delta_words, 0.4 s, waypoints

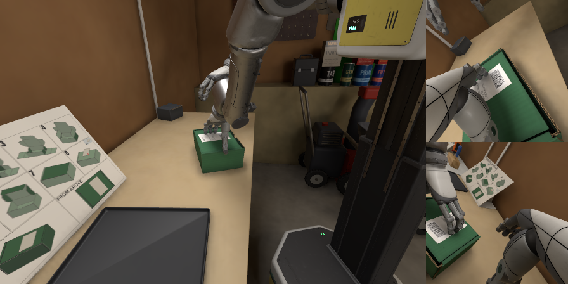R 2 220 916, -17 98 -10, -85 -20 -49, 104, tips 9 -10 133, 25 113 135, 6 112 135, -11 113 131. L 12 344 694, -4 100 -5, 28 -4 -96, 104, tips 6 39 115, 24 -146 109, 6 -149 108, -16 -145 110. Camera 1263, -2 43 90, 100 4 0

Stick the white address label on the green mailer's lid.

R near 1 close 1t500500500i500499500m500500500r500500500 L right 7 down 4 near 19 tipnear 1 tipright 1 close 1t500500500i500503502m499502501r501504503
